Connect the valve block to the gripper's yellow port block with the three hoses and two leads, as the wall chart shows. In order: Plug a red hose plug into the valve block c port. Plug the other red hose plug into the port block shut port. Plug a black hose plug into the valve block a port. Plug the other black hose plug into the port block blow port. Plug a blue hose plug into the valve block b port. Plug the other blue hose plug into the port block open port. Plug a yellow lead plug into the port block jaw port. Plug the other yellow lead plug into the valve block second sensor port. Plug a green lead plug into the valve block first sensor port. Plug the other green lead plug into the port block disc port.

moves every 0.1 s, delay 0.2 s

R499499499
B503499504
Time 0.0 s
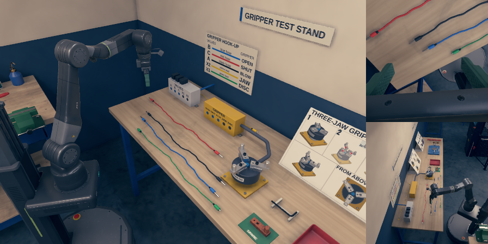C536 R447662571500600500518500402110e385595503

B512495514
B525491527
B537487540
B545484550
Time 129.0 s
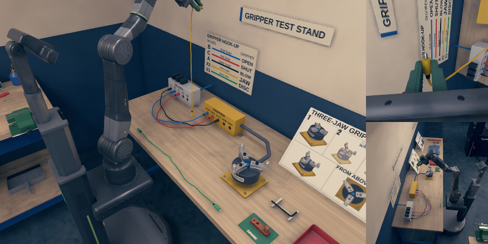C536 R517567565554569548448572454013e433587492

R497499503
R497499504
R496499504
R496500503
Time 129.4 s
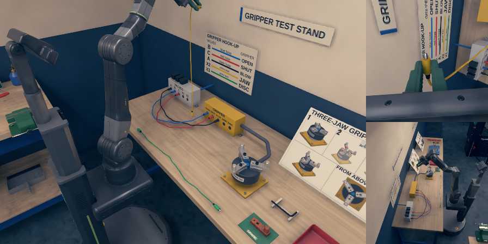C536 R516567567554569548448572454013e433588493

R495503499500500501500
R493505495499500502500
R489509491498500502500
R487513490497500503500
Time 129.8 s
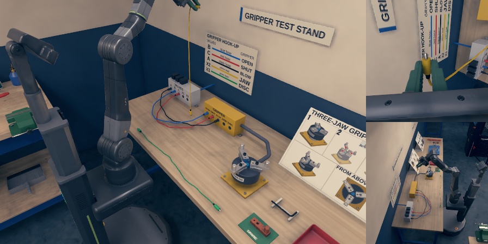C536 R514569568553570547447571454013e432587491

R486514490497500504500
R487515491497500504500
R487516490496499504500
R487516488496499504500
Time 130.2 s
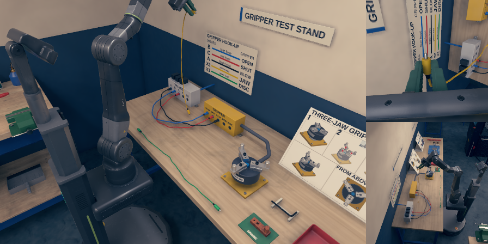C536 R509574564550575544444567451013e427586485

R488515488497499504500
R489515489497499504500
R490516489496499504500
R490517489496498504500
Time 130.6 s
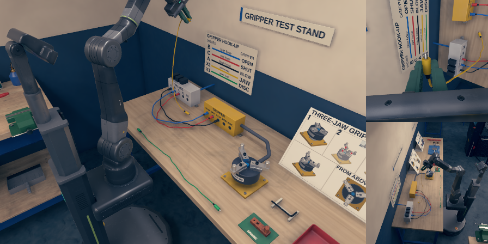C536 R503581559545579541441561447013e424585479

R491517489496498504500
R491516489497498504500
R491515490497499504500
R490515490496499504500
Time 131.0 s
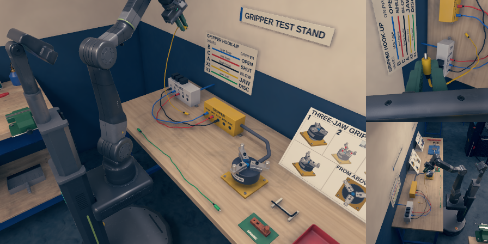C536 R499589555539584537439554442013e421585474

R490516491496498503500
R490516490497498503500
R491516490497498503500
R491516490497498503500
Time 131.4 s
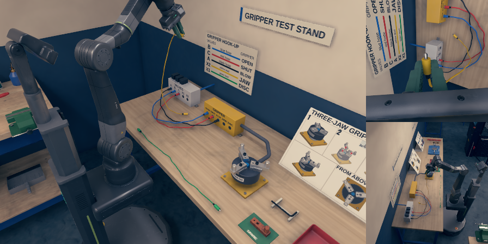C536 R495596551534588534438548438013e418585470

R491518491497498504500
R492518491497498503500
R494516492497498502500
R495513493498498502500
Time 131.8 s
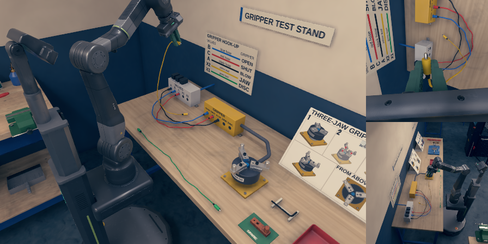C536 R491604546528591530438542434013e415585466

R496509495498499502500
R497506496499499501500
hold
hold
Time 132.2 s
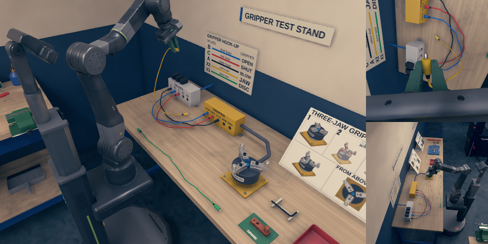C536 R489610544525593528439538431013e414585464

hold
hold
hold
hold
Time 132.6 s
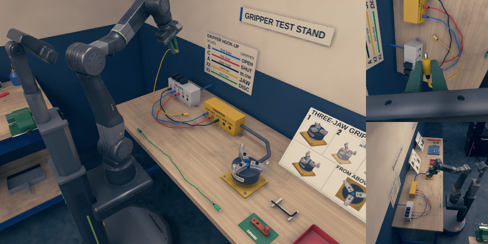C536 R489610544525593528439538431013e414585463

R501500500
hold
hold
hold
